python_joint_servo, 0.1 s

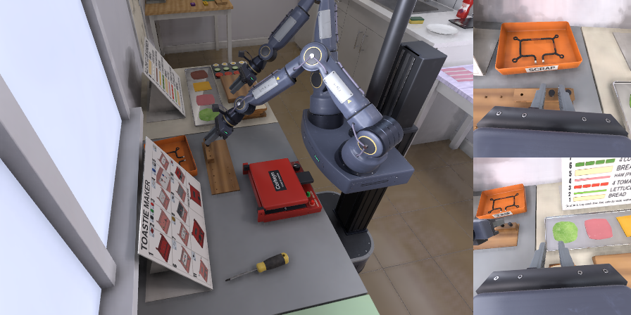R joints 73 8 50 130 14 -4 -49, 444 -345 986, 71 0 -71, 0 -100 0, 24. L joints -64 78 -44 81 -11 9 57, 595 -130 886, 70 -6 -71, -8 -100 1, 24. Torso joints 524. Base. Camera 662 840 1691, -14 -71 -69, -98 20 -1
right.servo_j([1.267, 0.139, 0.868, 2.275, 0.244, -0.068, -0.847])
right.gripper.move(0.024)
left.servo_j([-1.120, 1.361, -0.766, 1.422, -0.194, 0.155, 0.998])
left.gripper.move(0.024)
torso.move(0.524)
base.move(0.000, 0.000, 0.000)

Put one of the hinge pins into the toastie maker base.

left.servo_j([-1.125, 1.380, -0.771, 1.425, -0.187, 0.141, 1.009])
